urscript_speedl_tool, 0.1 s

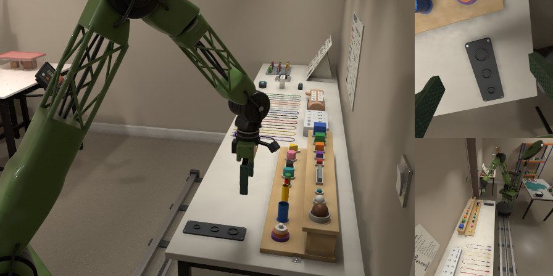R 115 619 1156, 1 100 0, -23 0 -97, 104. Base. Camera 826, 0 38 92, 100 0 0

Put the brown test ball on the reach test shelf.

speedl(in_tool([-0.181, -0.002, -0.011, 0.00, 0.00, 0.00]), a=5)
rq_move(0)
set_base([0.000, 0.000, 0.00])
